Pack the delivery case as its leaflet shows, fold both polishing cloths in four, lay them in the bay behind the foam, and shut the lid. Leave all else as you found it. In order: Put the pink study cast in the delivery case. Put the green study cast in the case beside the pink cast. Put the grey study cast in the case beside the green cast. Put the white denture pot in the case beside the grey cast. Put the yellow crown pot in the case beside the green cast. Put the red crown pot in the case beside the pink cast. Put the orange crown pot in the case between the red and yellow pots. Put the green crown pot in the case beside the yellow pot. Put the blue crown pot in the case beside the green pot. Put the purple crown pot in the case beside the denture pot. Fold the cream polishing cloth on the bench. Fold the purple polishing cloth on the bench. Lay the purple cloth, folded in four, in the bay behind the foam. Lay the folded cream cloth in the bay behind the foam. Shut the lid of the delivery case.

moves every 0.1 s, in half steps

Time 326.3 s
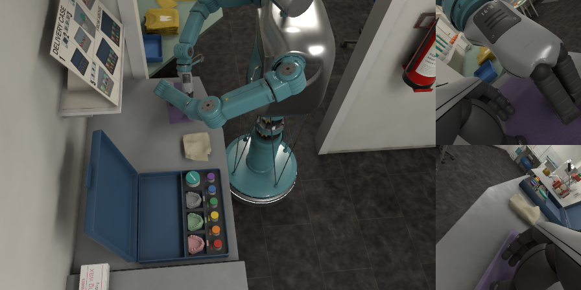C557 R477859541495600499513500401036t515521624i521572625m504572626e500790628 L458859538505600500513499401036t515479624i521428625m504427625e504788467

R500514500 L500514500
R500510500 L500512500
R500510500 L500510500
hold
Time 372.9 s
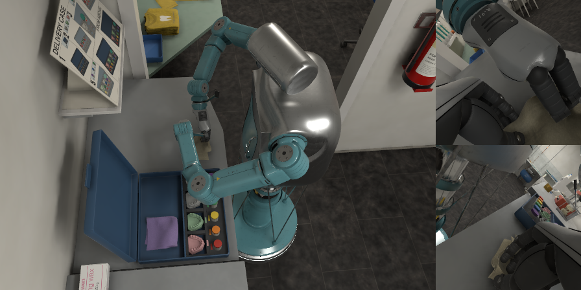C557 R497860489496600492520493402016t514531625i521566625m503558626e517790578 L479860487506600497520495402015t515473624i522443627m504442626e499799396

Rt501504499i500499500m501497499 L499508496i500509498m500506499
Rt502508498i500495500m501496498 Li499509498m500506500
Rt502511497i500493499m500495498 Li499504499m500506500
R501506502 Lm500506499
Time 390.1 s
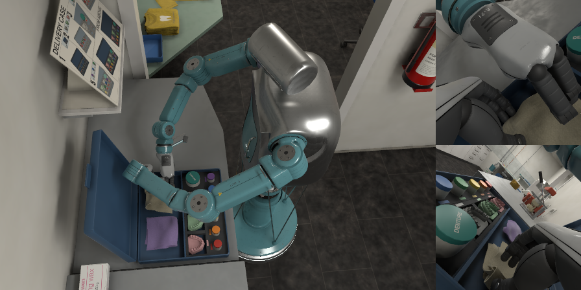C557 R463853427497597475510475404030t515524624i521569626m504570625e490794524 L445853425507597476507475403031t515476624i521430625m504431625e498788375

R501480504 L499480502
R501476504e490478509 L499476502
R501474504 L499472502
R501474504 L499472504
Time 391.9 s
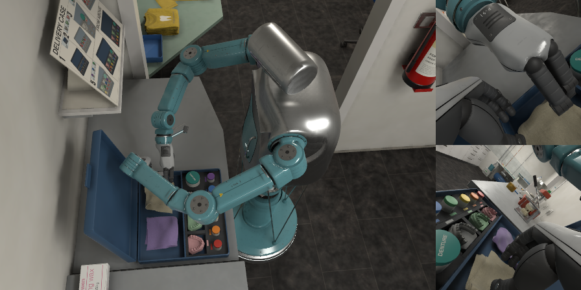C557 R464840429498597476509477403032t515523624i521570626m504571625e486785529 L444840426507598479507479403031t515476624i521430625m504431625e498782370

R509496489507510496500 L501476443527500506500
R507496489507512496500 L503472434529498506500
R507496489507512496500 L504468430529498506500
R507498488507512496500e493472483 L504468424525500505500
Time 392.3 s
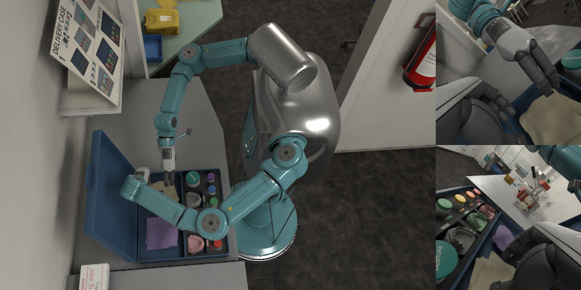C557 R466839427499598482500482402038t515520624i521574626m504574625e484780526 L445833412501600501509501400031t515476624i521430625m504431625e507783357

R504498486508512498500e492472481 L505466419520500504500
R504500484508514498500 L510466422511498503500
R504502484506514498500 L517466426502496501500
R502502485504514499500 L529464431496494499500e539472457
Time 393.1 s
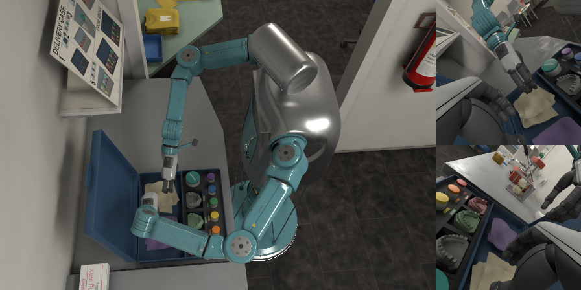C557 R467840420500600491479491403038t515520624i521574626m504574625e483775517 L457819382499600505516505401031t515476624i521430625m504431625e526775337

R503508482502514499500 L564478449493492498500
R503508482504514499500 L566480451493492498500
R500508481504514501500 L569482452496490499500
R500510481504514501500 L568488450498490499500
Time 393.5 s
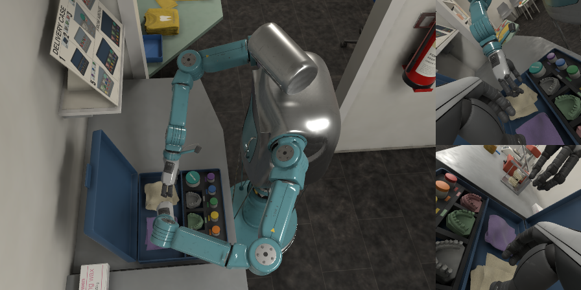C557 R467842417499600494469494405038t515520624i521574626m504574625e484776512 L471815371499600501522501402031t515476624i521430625m504431625e542769329

R501510483504516501500 L568492450498490499500
R500510481502516499500e508520479 L570496449499492498500
R500512481502514499500e511526480 L570498449499492498500
R501516483504514499500e512526478 L571500451499490498500
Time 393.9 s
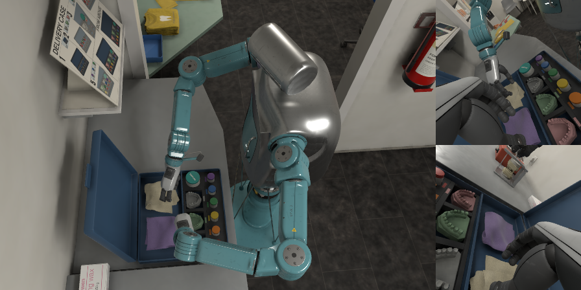C557 R468844413499600496459496409038t515520624i521574626m504574625e485779507 L486814360500600500529500404031t515476624i521430625m504431625e559761326

R500520485504514499500e514526477 L571500453499490498500
R500524485502512499500e517534480 L574500454500490500500
R498526486502512499500e519540482 L575500456502490499500
R500528487502510499500e521540481 L577500458502488499500
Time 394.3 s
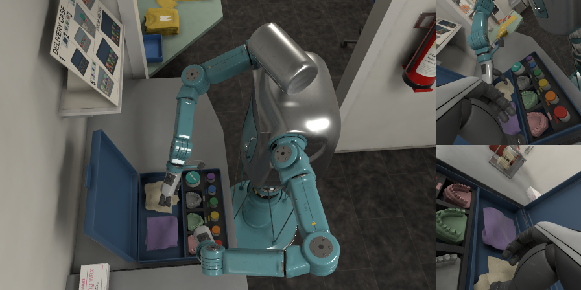C557 R467849410500600498450499413038t515520624i521574626m504574625e489786502 L501814351500600500536500407031t515476624i521430625m504431625e576750327

R499528490502510499500e523538485 L574500461500488500500
R500522494502508499500e519530488 L560500469500492500500
R501516496e512522492 L542500481499496498500e536490514
R499508496501502502500e507512496 L520500492499498498500
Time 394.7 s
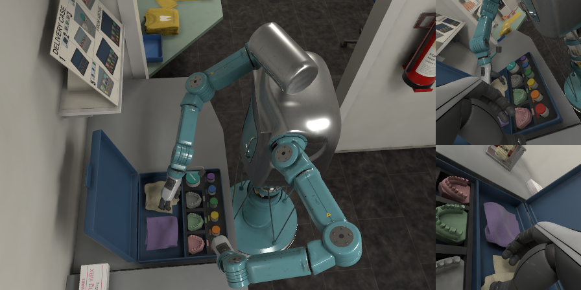C557 R468854408501600500446500416038t515520624i521574626m504574625e493793499 L514814344500600500542500409031t515476624i521430625m504431625e587744332

L505500496
R500498500
hold
hold
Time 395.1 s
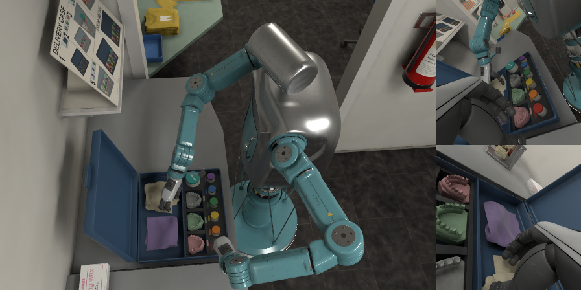C557 R467854408500600500445500416038t515520624i521574626m504574625e493793499 L515814344500600500542500409031t515476624i521430625m504431625e588744332

R500506500
R501512502
R501516502
R501516502
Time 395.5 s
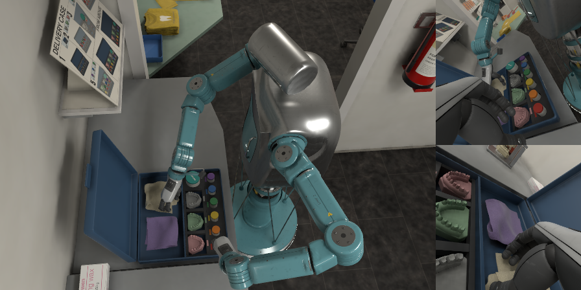C557 R467857408500600500445500416038t515520624i521574626m504574625e493794499 L515814344500600499542500409031t515476624i521430625m504431625e588744332

R502516499
R502514499
R500510500
R501510502
R501508502t501500500
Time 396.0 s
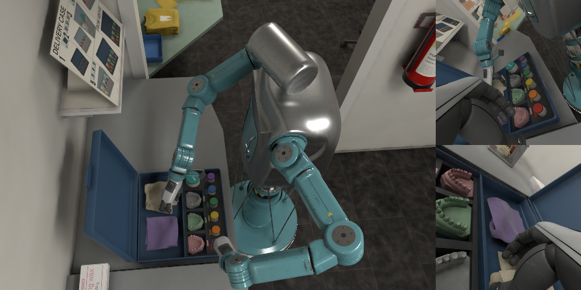C557 R468858408500600500445500416039t514520624i521574626m504573625e494795499 L515814344500600499542500409031t515476624i521430625m504431625e588744332

R501506502
L500500500
Rt502500500m501501500
R501504502
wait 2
Rm500501501
hold
Rm499501501
hold
Rt501500501
hold
Rt500503500i500495500m500496500
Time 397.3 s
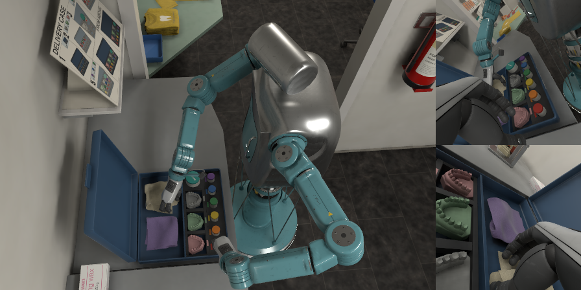C557 R468858408500600500445500416038t515520625i521574626m504574626e494795499 L515814344500600499542500409031t515476624i521430625m504431625e588744332

R498506501500504500500t500509500i500489500m500490500
R498506501500508500500t500513500i500487500m500487500
R499504498500510500500t500505499i500498499m500499499
R499506498500512500500t501509498i500495498m500498499
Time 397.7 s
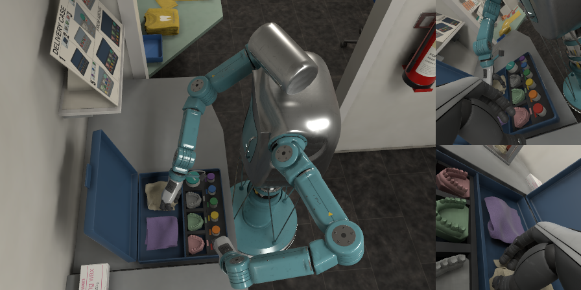C557 R468858408500600500441500419020t515529624i521564625m504565625e495796498 L515814344500600499542500409031t515476624i521430625m504431625e588744332

R499504498499514498500t501511497i499494498m500497499
R501504498499514498500t501510498
R501504496500514500500
R501502496500512500500
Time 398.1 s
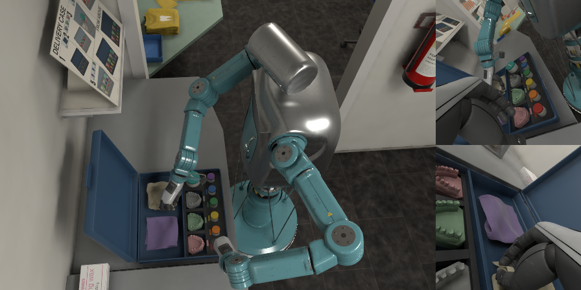C557 R468859407501600500433500426005t516538622i520557624m504561624e496797497 L515814344500600499542500409031t515476624i521430625m504431625e588744332

R499504498500510500500i500499500m500499500
Rt500502500i500498500
R500504500500504500500m500499500
hold
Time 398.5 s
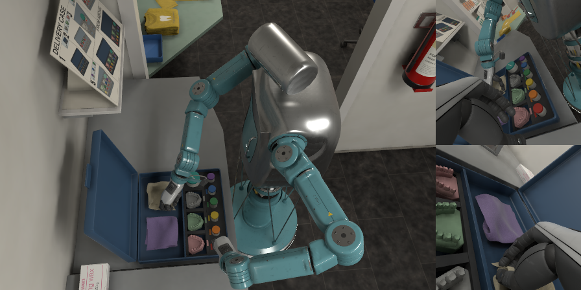C557 R468859407500600499430500428004t515539622i520556624m504560624e497797496 L515814344500600499542500409031t515476624i521430625m504431625e588744332

Ri500498500
Rm500499501
Rt500501500i500499500
Rt500499501i501500500
hold
R501506502t500498501i500501501
R500500500
Rt500498501
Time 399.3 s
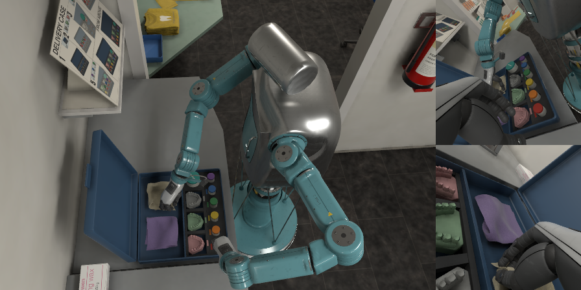C557 R468858407500600499430500429005t515538623i521557625m504559625e497797496 L515814344500600499542500409031t515476624i521430625m504431625e588744332

R500500500
R501498502
R501496502m500499500
hold
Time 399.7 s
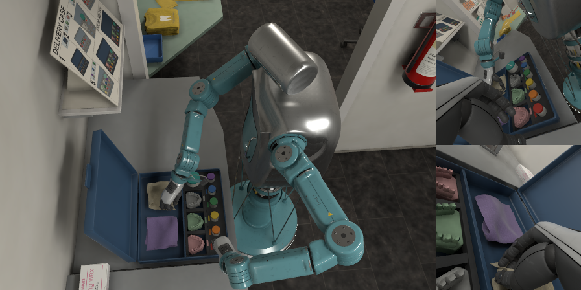C557 R468858407501600499430500429006t515536624i521557625m504559625e496797496 L515814344500600500542500409031t515476624i521430625m504431625e588744332

hold
R500498500i500499500
Rt500498500i501502500m500502501
R498498501t500491500i501509500m500509501
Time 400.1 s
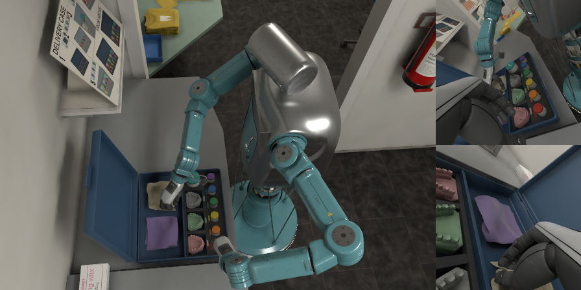C557 R468858407501600499430500429008t515535624i521557625m504559625e496797496 L515814344500600500542500409031t515476624i521430625m504431625e588744332

R498498501t500485500i500516500m500515500
R499496498t500486500i500515500m500514500
R499494498
R500492500
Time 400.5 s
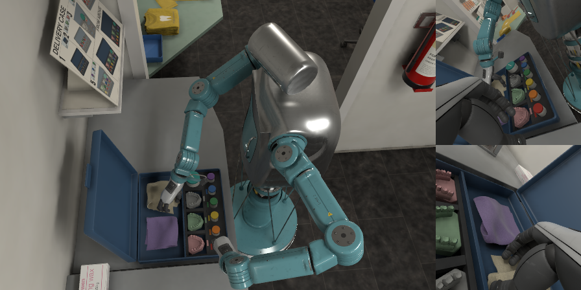C557 R467857407501600500430500429038t515521624i521573625m504574625e496797496 L515814344500600500542500409031t515476624i521430625m504431625e588744332

R500492500t500498500
R500488500
R500482500
R500476500
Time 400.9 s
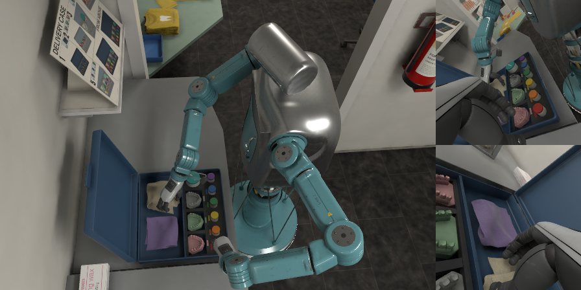C557 R467854407501600499430500429040t515520624i521574625m504574625e495796496 L515814344500600500542500409031t515476624i521430625m504431625e588744332

R500474500
R500472500
R501468502500498500500
R499468509500492500500
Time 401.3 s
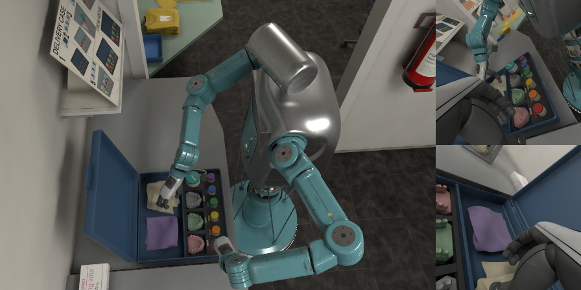C557 R468847407500600499431500428040t515519624i521574625m504574625e494793497 L515814344500600500542500409031t515476624i521430625m504431625e588744332

R498470515500484500500
R495476518502482499500
R497482518500482500500
R499490511500488500500
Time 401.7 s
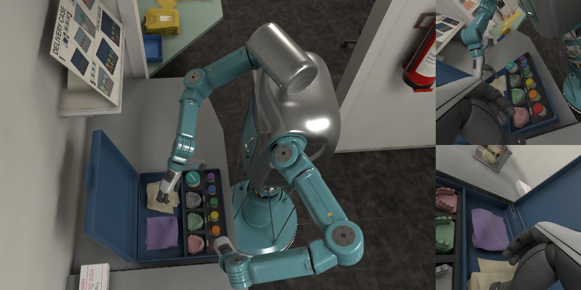C557 R467843410500600500439500420040t515519624i521574625m504574625e491791503 L515814344500600500542500409031t515476624i521430625m504431625e588744332

hold
hold
hold
R496494516495504497500t500495500i500505500m500505500
R496486535488506493500t500489500i500511500m500511500e488502550
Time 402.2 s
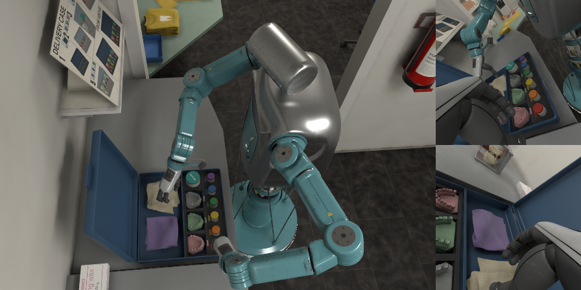C557 R467842412501600499440499420042t515519624i521575625m504576626e490791505 L515814343500600500542500409031t515476624i521430625m504431625e588744332

R493478552481510487500
R490472562478512484500
R488472564476514484500
R488474562476514484500
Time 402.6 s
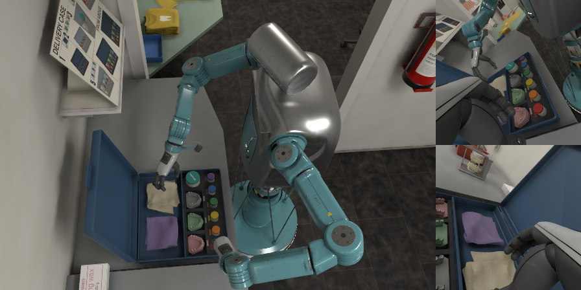C557 R465836423510598483433493426061t515509624i521585625m504585625e489793522 L515814344500600500542500409031t515476624i521430625m504431625e588744332

R486476557476512484500
R484478551476512484500
R481480548476512484500
R480482546474514483500
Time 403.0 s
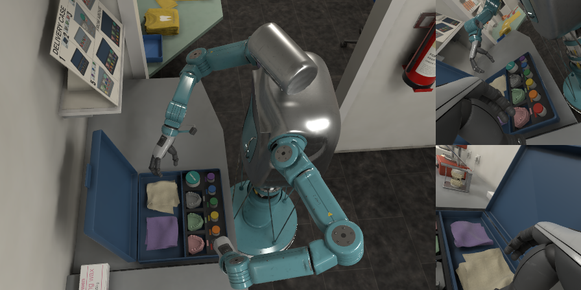C557 R462831434518592464426489434061t515509624i521585625m504585625e492796537 L515814344500600500542500409031t515476624i521430625m504431625e588744332

R478484544474514485500
R475486543476512484500e520502550
R473486542476512484500e518498545
R472486540476514482500
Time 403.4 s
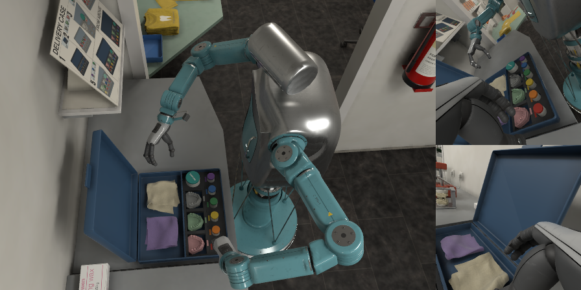C557 R458827442524581446419486444061t515509624i521585625m504585625e497797548 L515814344500600500542500409031t515476624i521430625m504431625e588744332

R470488538476514484500
R467486535474512485500
R466486531474512485500
R464486528476514484500
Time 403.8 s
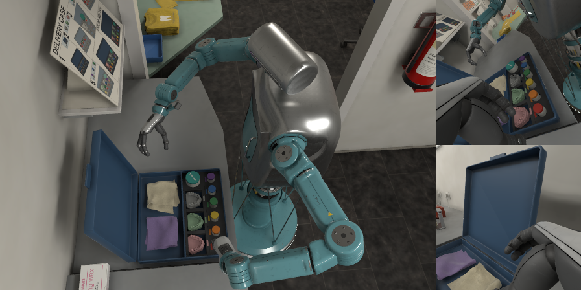C557 R451824450526567430412487454061t515509624i521585625m504585625e500798554 L515814344500600500542500409031t515476624i521430625m504431625e588744332

R465486521476514484500
R463486515474514485500
R464486511474514485500
R462486507476512484500
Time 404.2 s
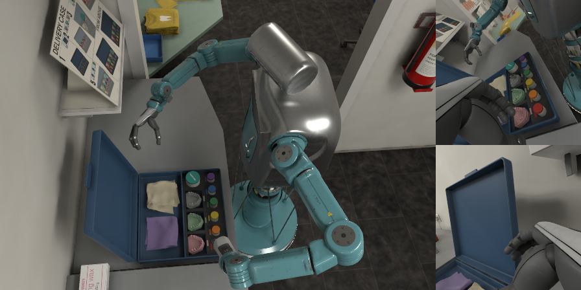C557 R443820453525550417407490466061t515509624i521585625m504585625e503801554 L515814344500600500542500409031t515476624i521430625m504431625e588744332

R461486503476512484500
R458484500474514485500
R455484497474514485500
R452484494476514484500
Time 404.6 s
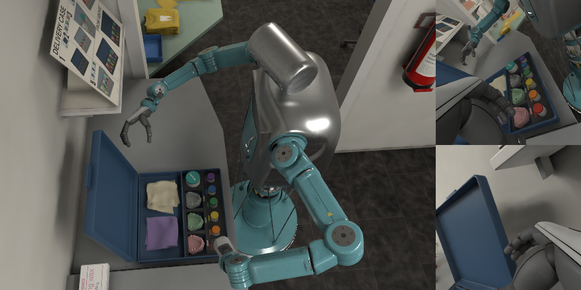C557 R434816453522531407403496476061t515509624i521585625m504585625e503805549 L515814344500600499542500409031t515476624i521430625m504431625e588744332

R449484490476514484500
R448484489474514485500
R445484485474514485500
R447484483477514486500
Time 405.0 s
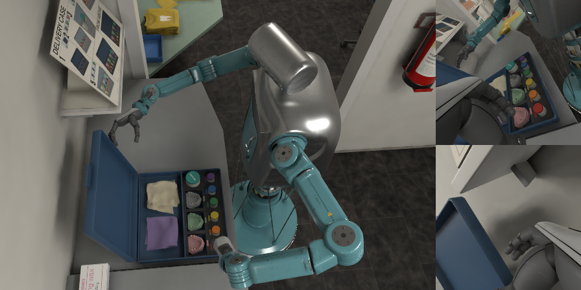C557 R423812450515511402401504485061t515509624i521585625m504585625e501808538 L515814344500600499542500409031t515476624i521430625m504431625e588744332

R455486484482512489500
R469492488487508491500
R483496493
hold
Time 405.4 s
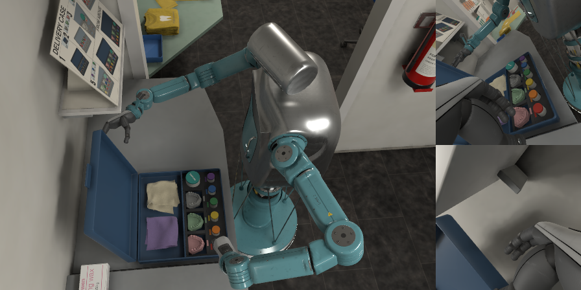C557 R416809448510500401401509490061t515509624i521585625m504585625e499808530 L515814344500600499542500409031t515476624i521430625m504431625e588744332

hold
hold
R503500495 L501500498
R502500487 L504500493
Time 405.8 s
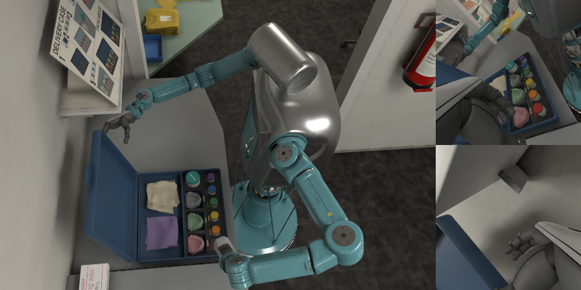C557 R416809447510500400401508490061t515509624i521585625m504585625e499808530 L515814343500600499542500409031t515476624i521430625m504431625e588744332

R504500478 L507500488
R502502472 L506500486
R504502472e495496489 L506500486
R504500472500502500500 L506502486
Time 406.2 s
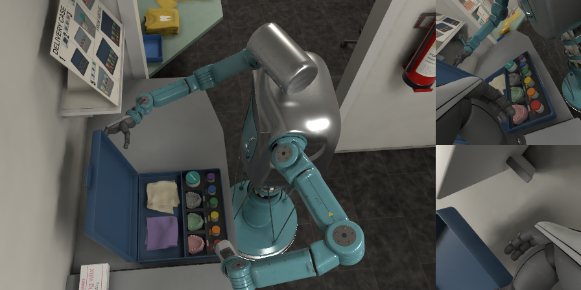C557 R416809441510500400401508490061t515509624i521585625m504585625e499808527 L516814340500600500542500409031t515476624i521430625m504431625e589744332

R504500472 L508500485
R504500472 L508500485
R504500478 L505500488
R501500483 L502500493
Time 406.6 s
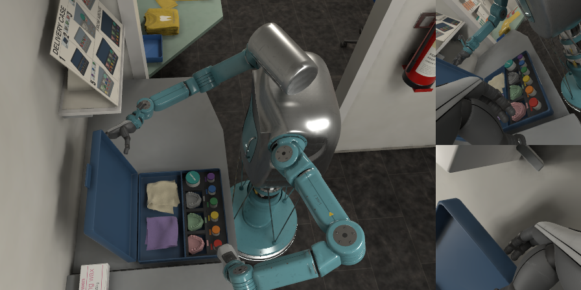C557 R417809436509500400401508491061t515509624i521585625m504585625e498807524 L518814338500600500542500409031t515476624i521430625m504431625e589744332

hold
R499500498 L502500499
hold
hold
R500502500t500504500i500497500m500497500
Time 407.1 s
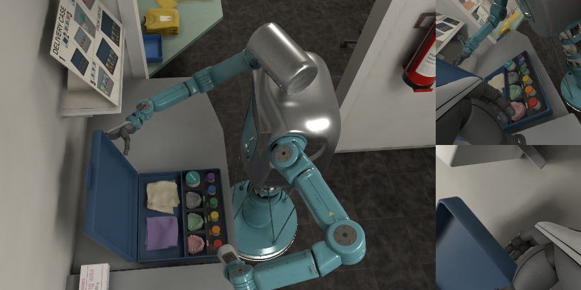C557 R417809435509500400401508491061t515509624i521585625m504585625e498807523 L518814337500600500542500409031t515476624i521430625m504431625e589744332

Rt500507500i500495500m500495500
R502502499i500495500m500495500
R504500501499498502500t500505500i500495500m500495500
R507498502500498506500t500502500i500498500m500499500
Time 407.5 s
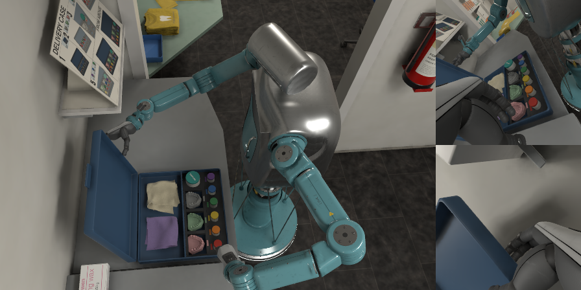C557 R417809435510500400401508491049t515515624i521579625m504580625e498808523 L518814337500600500542500409031t515476624i521430625m504431625e589744332

R511496501500498508500t501513498i500491499m500495499
R515496502501496510500t500501500i500498500m500499500
R519496500500494513500t501510499i500492499m500495499
R523494499500494515500t500495501i500499500m500499500
